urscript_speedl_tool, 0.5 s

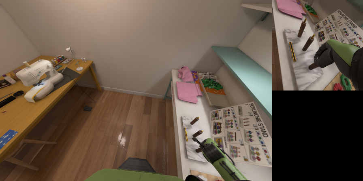R 446 712 129, 0 100 0, 87 0 50, 0, tips 19 44 121, 23 57 124, 6 61 125, -10 43 56. Base. Head 5 48. Camera 1580, 0 74 67, 100 0 0

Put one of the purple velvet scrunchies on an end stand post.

speedl(in_tool([0.000, 0.000, 0.000, 0.00, 0.00, 0.00]), a=5)
rq_move(129)
set_thumb([-0.001, -0.035, 0.003])
set_index([-0.001, 0.026, 0.001])
set_middle([-0.001, 0.027, 0.001])
set_ring([0.000, -0.004, 0.012])
set_base([0.000, 0.000, 0.002])
set_head([0.00, 0.00])
